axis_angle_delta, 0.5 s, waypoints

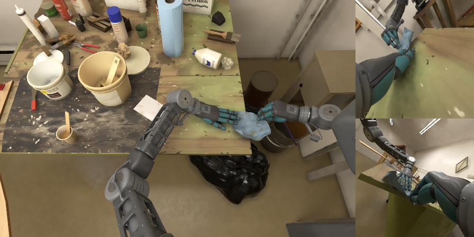R 494 -142 820, 27 56 -78, 33 71 62, 0, tips 16 42 125, 25 49 125, 6 47 125, -10 44 56. L 529 48 756, 6 -18 -98, 26 95 -16, 37, tips 55 -105 72, 27 -152 84, 4 -163 89, -18 -151 89. Base. Camera 145 215 1587, 46 -3 -89, -13 -99 -4

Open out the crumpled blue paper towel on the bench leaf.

right position: -0.2 0.1 0.0; rotation: 0.07 -0.02 -1.00 0.4; thumb: 0.5 4.0 -2.3; index: -0.8 -2.0 -1.0; middle: -0.2 -1.8 -1.2; ring: 0.0 0.0 0.0
left position: -0.2 1.2 -1.9; rotation: 0.99 -0.09 0.06 5.1; gripper: 2.1; thumb: 0.1 0.3 0.5; index: 0.0 2.0 2.4; middle: 0.0 2.2 2.6; ring: 0.0 1.3 1.4
base: 0.0 0.0 0.0
